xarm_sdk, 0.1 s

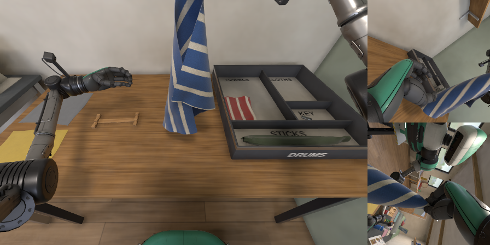R 474 -18 501, 11 93 -36, -99 13 4, 0, tips 14 44 124, 23 50 126, 3 47 125, -13 47 122, -28 49 110. L 574 209 251, -37 -93 0, -93 37 0, 37, tips 15 -21 124, 21 -73 125, 4 -73 125, -12 -73 121, -28 -74 109. Base. Head 0 43. Camera 121 0 532, 67 0 -74, 0 -100 0
right.set_servo_cartesian([473.7, -18.3, 500.6, 173.8, 68.7, -103.4])
right.set_gripper_position(0)
right.move_thumb(14.1, 43.9, 123.8)
right.move_index(22.6, 50.4, 125.7)
right.move_middle(2.7, 47.4, 125.3)
right.move_ring(-12.8, 47.3, 121.7)
right.move_little(-27.9, 48.8, 109.6)
left.set_servo_cartesian([573.8, 209.1, 250.6, 35.6, -89.8, 32.5])
left.set_gripper_position(324)
left.move_thumb(14.8, -21.0, 124.2)
left.move_index(21.1, -72.5, 125.2)
left.move_middle(3.6, -72.6, 125.2)
left.move_ring(-12.4, -73.3, 121.2)
left.move_little(-27.6, -74.4, 108.9)
base.move(0.0, 0.0, 0.0)
head.move(-0.1, 42.9)

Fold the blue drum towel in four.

right.set_servo_cartesian([475.8, -18.6, 499.4, 176.4, 74.4, -95.5])
right.move_thumb(17.7, 63.6, 115.0)
right.move_index(19.4, 36.8, 120.1)
right.move_middle(4.8, 40.6, 122.1)
right.move_ring(-12.8, 47.6, 121.7)
right.move_little(-27.8, 49.5, 109.6)
left.set_servo_cartesian([573.9, 209.2, 250.5, 33.2, -89.8, 34.9])
left.move_thumb(14.9, -20.6, 124.2)
left.move_index(20.4, -73.3, 124.7)
left.move_middle(4.2, -73.3, 124.7)
left.move_little(-28.1, -73.7, 109.4)
